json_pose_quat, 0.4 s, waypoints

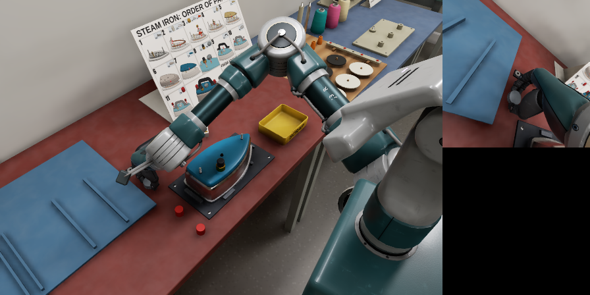R 566 -30 15, 0 0 -100, 97 -25 0, 25, tips 14 26 124, 23 66 125, 6 67 125, -10 43 56, -21 42 51. Base. Camera 113 308 707, 38 -57 -72, -83 -56 0
{"arm": {"position": [0.566, -0.030, 0.015], "rotation": [0.000, -0.790, -0.613, 0.000], "gripper": 0.025, "thumb": [0.014, 0.026, 0.124], "index": [0.023, 0.066, 0.125], "middle": [0.006, 0.067, 0.125], "ring": [-0.010, 0.043, 0.056], "little": [-0.021, 0.042, 0.051]}, "base": [0.000, 0.000, 0.000]}

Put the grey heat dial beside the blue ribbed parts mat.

{"arm": {"position": [0.567, -0.030, 0.014], "gripper": 0.029, "thumb": [0.013, 0.024, 0.124], "index": [0.024, 0.068, 0.125], "middle": [0.006, 0.069, 0.125], "little": [-0.021, 0.041, 0.052]}}
